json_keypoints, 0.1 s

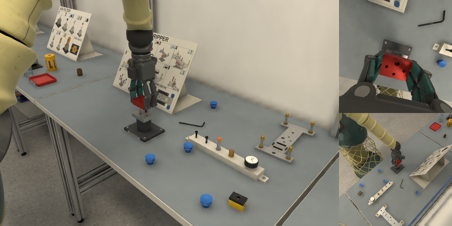R 676 -115 127, 0 0 -100, -29 -96 0, 64. Camera -61 -647 576, 76 44 -48, 50 -87 -1
{"arm": {"points": [676.9, -114.6, 246.6, 688.4, -74.5, 126.5, 664.5, -154.7, 126.6]}}

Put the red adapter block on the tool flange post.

{"arm": {"points": [674.4, -114.1, 245.3, 684.1, -78.7, 125.3, 663.7, -149.4, 125.3]}}
